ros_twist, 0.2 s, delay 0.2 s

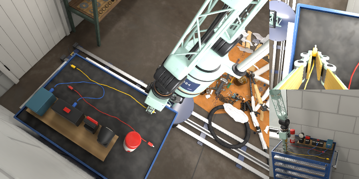R 489 -142 988, 0 0 -100, 100 2 0, 12. Camera 832 -154 1825, -42 -12 -90, -49 86 12

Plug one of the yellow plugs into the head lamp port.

twist: {linear: {x: 0.067, y: -0.058, z: 0.187}, angular: {x: -0.01, y: -0.01, z: -0.47}}
gripper: {position: 0.000}
